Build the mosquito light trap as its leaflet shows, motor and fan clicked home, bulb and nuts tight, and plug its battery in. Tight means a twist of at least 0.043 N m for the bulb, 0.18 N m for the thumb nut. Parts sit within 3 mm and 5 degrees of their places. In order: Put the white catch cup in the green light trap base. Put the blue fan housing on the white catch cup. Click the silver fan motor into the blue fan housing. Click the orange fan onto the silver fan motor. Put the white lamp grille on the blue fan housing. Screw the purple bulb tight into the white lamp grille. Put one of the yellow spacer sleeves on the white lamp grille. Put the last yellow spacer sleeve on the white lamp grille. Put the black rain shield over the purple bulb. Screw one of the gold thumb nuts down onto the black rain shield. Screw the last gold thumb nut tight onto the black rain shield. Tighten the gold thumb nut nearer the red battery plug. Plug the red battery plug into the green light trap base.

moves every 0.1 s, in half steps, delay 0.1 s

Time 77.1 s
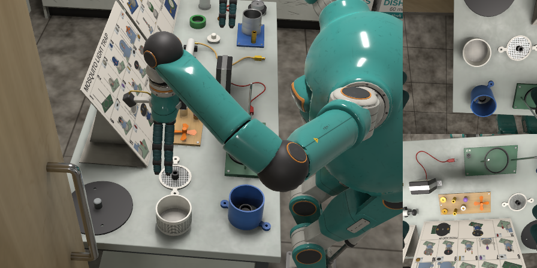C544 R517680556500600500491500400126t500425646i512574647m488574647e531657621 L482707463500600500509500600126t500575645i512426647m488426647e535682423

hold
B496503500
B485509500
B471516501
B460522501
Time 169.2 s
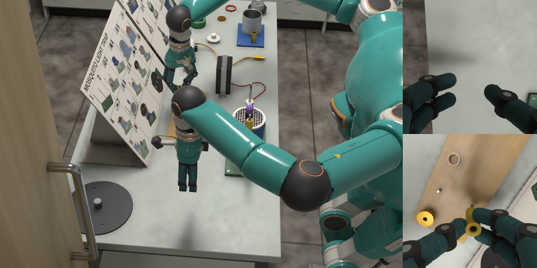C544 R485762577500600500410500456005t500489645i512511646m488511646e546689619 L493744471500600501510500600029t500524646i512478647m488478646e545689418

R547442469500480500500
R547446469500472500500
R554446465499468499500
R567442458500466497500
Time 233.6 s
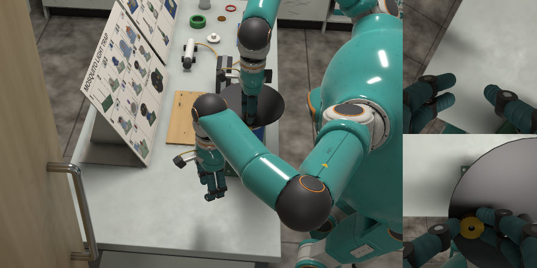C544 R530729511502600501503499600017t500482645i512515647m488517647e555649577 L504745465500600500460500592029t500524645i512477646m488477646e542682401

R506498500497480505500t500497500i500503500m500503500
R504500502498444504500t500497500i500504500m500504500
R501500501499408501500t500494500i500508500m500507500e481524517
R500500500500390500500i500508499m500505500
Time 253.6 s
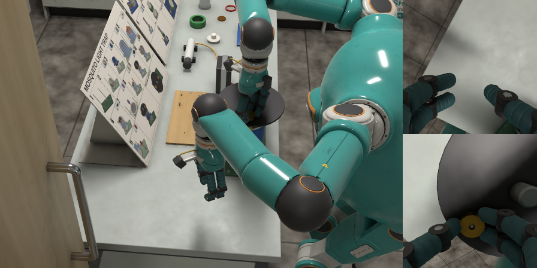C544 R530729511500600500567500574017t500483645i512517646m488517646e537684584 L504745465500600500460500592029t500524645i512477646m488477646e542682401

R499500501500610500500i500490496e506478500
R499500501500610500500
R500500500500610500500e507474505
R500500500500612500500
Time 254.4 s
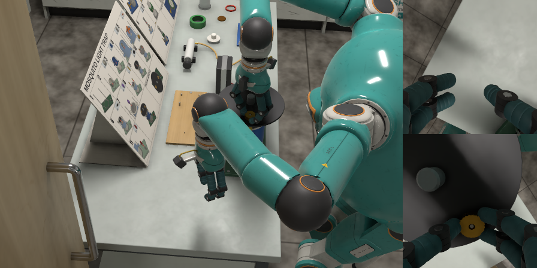C544 R530729511500600500577500436016t500483645i512516646m488516646e540675585 L504745465500600500460500592029t500524645i512477646m488477646e542682401

R503500497500610500500
R503500497500610500500
R504500499500610500500e513470494
R504500499500610500500
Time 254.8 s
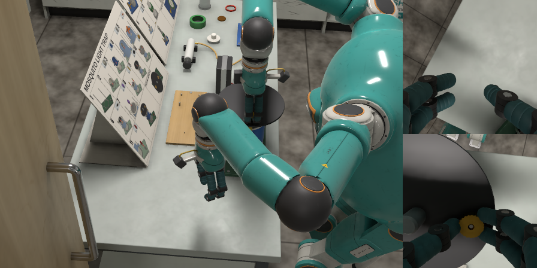C544 R530729512500600501496501400016t500482645i512516646m488516646e542669585 L504745465500600500460500592029t500524645i512477646m488477646e542682401

R503500497500610500500
R503500497500610500500e516470494
R501500499499610501500
R501500499499610501500e522464491
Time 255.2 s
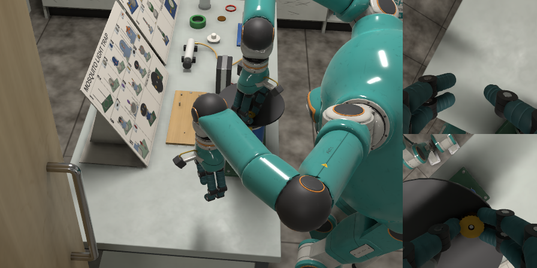C544 R530729511500600501424501435016t500483645i512516646m488516646e546662584 L504745465500600500460500592029t500524645i512477646m488477646e542682401

R501500499500610500500
R502500496500610500500e522466483
R502500496500610500500e516476488
R500500497500612500500e510486493
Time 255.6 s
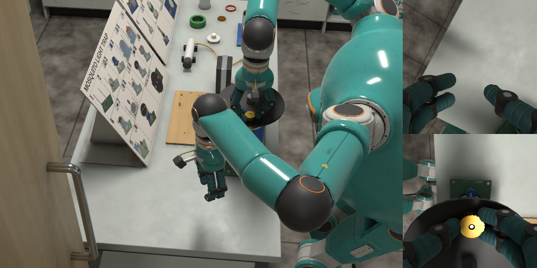C544 R531729511500600500401500511016t500483645i512516646m488516646e550655581 L504745465500600500460500592029t500524645i512477646m488477646e542682401

R499500499500610500500e501498499
R499500499500610500500
R500500500499610501500
R501500501500604500500i500492498m500490496
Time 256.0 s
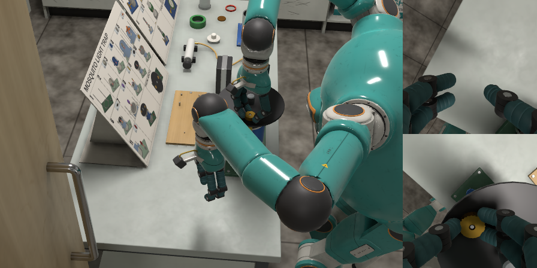C544 R530729511500600500440500580016t500483645i512515646m488517647e552653580 L504745465500600500460500592029t500524645i512477646m488477646e542682401

R504500502500566500500
R503500500500484500500
Rm500487496
hold
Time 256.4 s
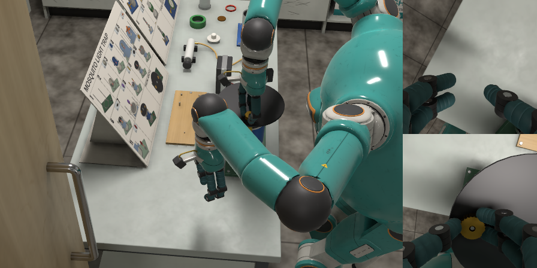C544 R530729510499600500474500597016t500483645i512515646m488518647e554650579 L504745465500600500460500592029t500524645i512477646m488477646e542682401

hold
hold
R501500501500498500500t500509497i500495498m500491497
R501500501500496500500t500503499i500498499m500497499
R504500504500490500500t500499500i500501500m500501500
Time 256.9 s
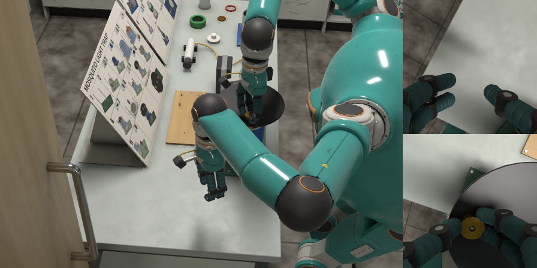C544 R530729510499600500468500595016t500483645i512515646m488518647e553651579 L504745465500600500460500592029t500524645i512477646m488477646e542682401

R504498507500480500500t500498500i500502500m500502500
R504498507501444499500t500497500i500503500m500504500e491512511
R504498504501404499500t500497499i500504500m500505500e482524513
R501498501500386500500t500495499i500508500m500505500
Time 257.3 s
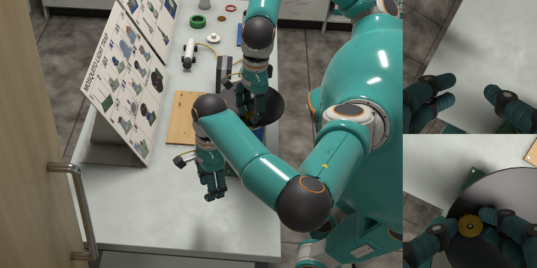C544 R530729511500600500449500586022t500479646i512518647m488519647e552652581 L504745465500600500460500592029t500524645i512477646m488477646e542682401

R499498501500384500500t500495500
R499500501500386500500i500504500e480532510
R500500500500386500500
R500500500500384500500
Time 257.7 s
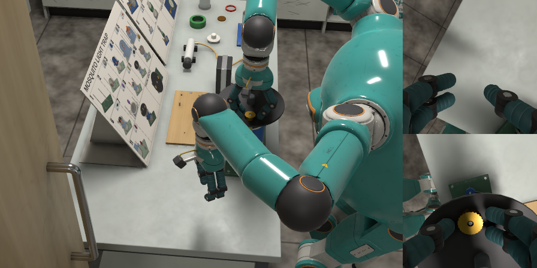C544 R530729512500600500402500519033t500475645i512525647m488524647e547660584 L504745465500600500460500592029t500524645i512477646m488477646e542682401

R499502501500384500500e483532505
R499500501500384500500
R500500500501384501500
R500502500501386501500e486532502
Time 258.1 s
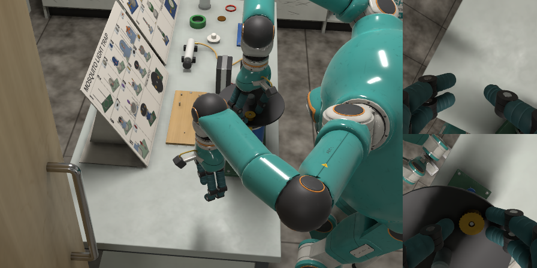C544 R530729512500600500422500438033t500474645i512525647m488524647e543667586 L504745465500600500460500592029t500524645i512477646m488477646e542682401

R500502500500386500500
R499502501501386499500e489528499
R497502500500384500500
R499500499500384500500e490526498
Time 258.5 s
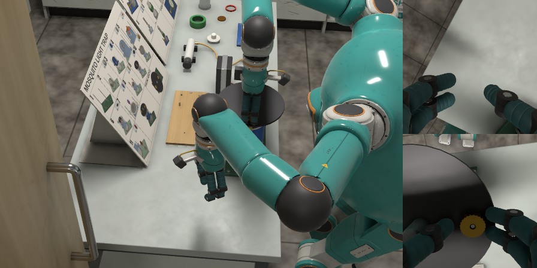C544 R530729512500600500495500400033t500474645i512525647m488524647e540674586 L504745465500600500460500592029t500524645i512477646m488477646e542682401

R500500500500384500500
R499500499501384501500e493520495
R499500499501384501500
R500500500500384500500
